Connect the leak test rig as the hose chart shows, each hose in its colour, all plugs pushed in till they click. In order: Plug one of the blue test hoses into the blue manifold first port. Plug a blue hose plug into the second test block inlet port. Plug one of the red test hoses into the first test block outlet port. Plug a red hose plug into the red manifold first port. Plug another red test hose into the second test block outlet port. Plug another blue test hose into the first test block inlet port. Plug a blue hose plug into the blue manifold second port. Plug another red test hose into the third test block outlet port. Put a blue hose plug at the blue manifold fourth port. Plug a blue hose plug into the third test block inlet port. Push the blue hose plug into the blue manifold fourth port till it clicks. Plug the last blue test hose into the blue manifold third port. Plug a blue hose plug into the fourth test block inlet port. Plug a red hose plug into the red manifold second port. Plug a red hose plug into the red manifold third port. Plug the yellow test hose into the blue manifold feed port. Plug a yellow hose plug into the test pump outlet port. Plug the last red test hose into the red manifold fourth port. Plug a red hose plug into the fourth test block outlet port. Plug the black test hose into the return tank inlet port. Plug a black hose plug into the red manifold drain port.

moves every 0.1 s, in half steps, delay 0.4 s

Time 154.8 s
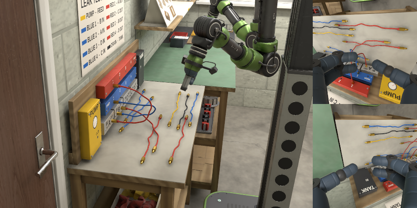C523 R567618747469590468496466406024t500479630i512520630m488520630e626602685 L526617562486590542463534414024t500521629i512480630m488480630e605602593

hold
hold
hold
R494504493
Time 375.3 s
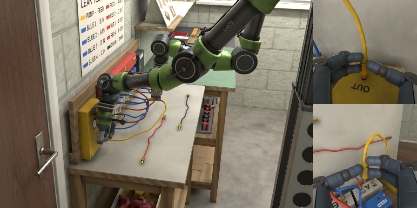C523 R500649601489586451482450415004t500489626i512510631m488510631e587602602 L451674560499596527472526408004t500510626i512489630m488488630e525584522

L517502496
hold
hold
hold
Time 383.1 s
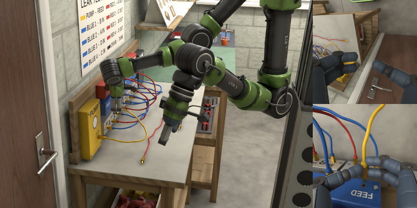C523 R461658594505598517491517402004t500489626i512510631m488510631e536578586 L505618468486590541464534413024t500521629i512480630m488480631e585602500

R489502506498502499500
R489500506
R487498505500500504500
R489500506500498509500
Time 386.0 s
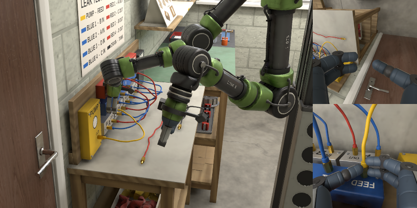C523 R455658595493598518490517402004t500489627i512509631m488511632e537578586 L503622472483591539472533410024t500521629i512480630m488480631e587602500

R554434511492498503500t500499500i500501500 L470584583493440491500
R569426528489498504500 L470582585494438489500
R588424547486498507500 L471582588497438488500
R604426561484498506500 L473582593498438488500
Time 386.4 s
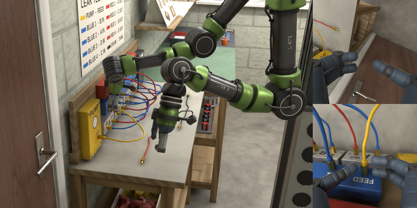C523 R457654595492598517490516402023t500479630i512520631m488520630e540581587 L498635484478593528505530405024t500521629i512480630m488480631e592601496

R616434570483498508500 L479582598505440493500
R618442575483498508500 L483582604510440498500
R621452579483498508500 L490576609513438499500
R622460580482498507500 L493568617514436497500
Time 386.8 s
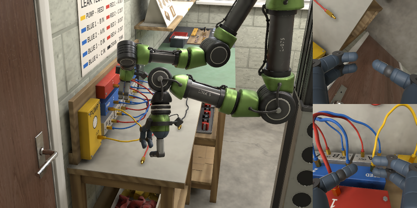C523 R469641599489599511491510401024t500479630i512520631m488520630e555592592 L492650498476596516541525412024t500521629i512480630m488480631e585602492

R625466583481500509500 L496558618515432491500
R626468587481500509500 L497550617513432486500
R626472587481500509500 L497542612509436480500
R626474586482500507500 L498534604506444476500
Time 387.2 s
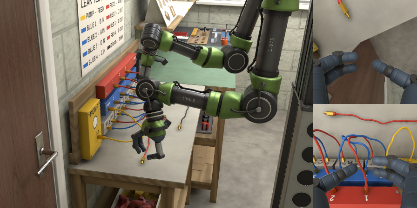C523 R488632612483599500492499400024t500479629i512520631m488520630e576600599 L489664516473596511570527434024t500521629i512480630m488480631e574603493

R624472587482500507500 L499522582505458478500
R621470588483500508500 L501512557503472484500
R620472590483500510500 L500504530502484490500
R620476585483500508500
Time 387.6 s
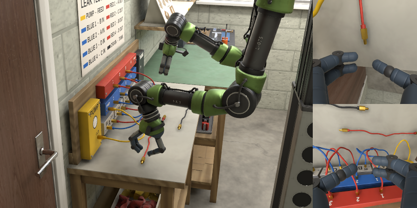C523 R509627627478597488493486401024t500479629i512520631m488520630e596603601 L488673536478597506592523467024t500521629i512480630m488480631e562602499

R611478577484500506500
R598480565487500505500
R573486547489500504500
R552490531
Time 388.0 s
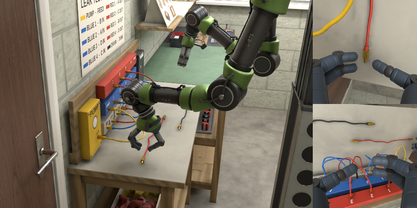C523 R530622642473593477494474404024t500479629i512520631m488520630e608602595 L488676546486599503597514483024t500521629i512480630m488480631e552600505

R528494516497500501500
hold
hold
hold
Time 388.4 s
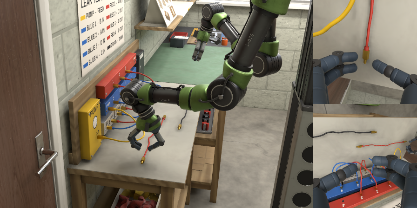C523 R545619653469590469495466406024t500479629i512520631m488520630e606602591 L488676546486599504598514483024t500521629i512480630m488480631e552599506

hold
hold
R502500496
L502500496
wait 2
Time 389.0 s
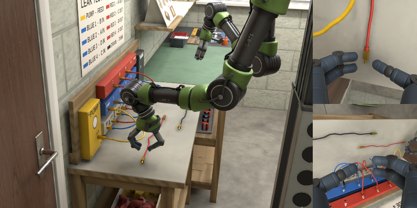C523 R548618654469590468495465406024t500479629i512520631m488520630e605602591 L488676546486599504598514483024t500521629i512480630m488480631e552599506

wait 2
L497530503497500492500
L494558504496500485500
L494566504496500485500
L497552501
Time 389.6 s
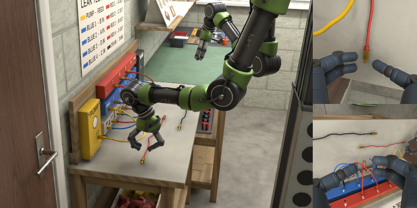C523 R548619654469590468495465406024t500479629i512520631m488520630e605602591 L488676546486599504598514483024t500521629i512480630m488480631e552599506

L500534500
R503498497 L503520499
L503510499
Lt500500501
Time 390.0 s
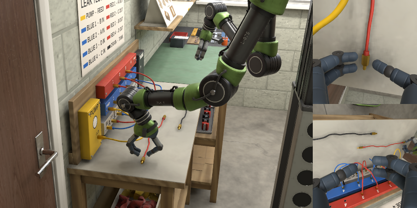C523 R548619654469590468495465406024t500479629i512520631m488520630e605602591 L487684546493600502598507483024t500521629i512480630m488480631e545597509

hold
Lt500501502
hold
L500504500t500497502i500505500m500505500
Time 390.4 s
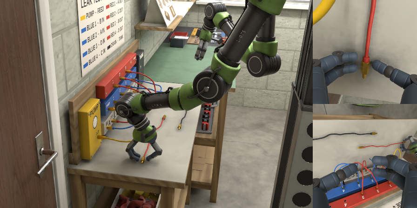C523 R548618654469590468495465406024t500479629i512520631m488520630e605602591 L487688547494600501598506483023t500520628i512480630m488480631e542595511

hold
Lt500496501i500505500m500505500
Lt500496501i500505500m500505500
Lt500496501i500505500m500505500
